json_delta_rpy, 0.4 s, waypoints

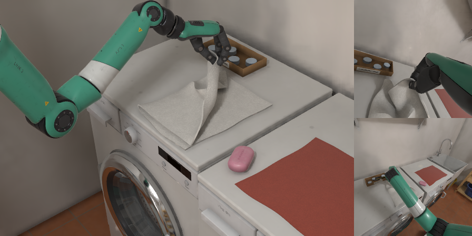R 774 16 133, 31 -14 -94, 84 -42 34, 0, tips 22 50 153, 29 66 156, 6 62 154. Camera -152 -1028 962, 48 64 -60, 79 -62 -4

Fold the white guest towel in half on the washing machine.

{"arm": {"position": {"x": 15.7, "y": 9.5, "z": 9.9}, "rotation": {"roll": 1.8, "pitch": 4.5, "yaw": -3.6}, "thumb": {"thumb_x": 2.6, "thumb_y": 30.6, "thumb_z": -13.2}, "index": {"index_x": 0.2, "index_y": -22.2, "index_z": -10.0}, "middle": {"middle_x": 1.0, "middle_y": -10.0, "middle_z": -5.4}}}
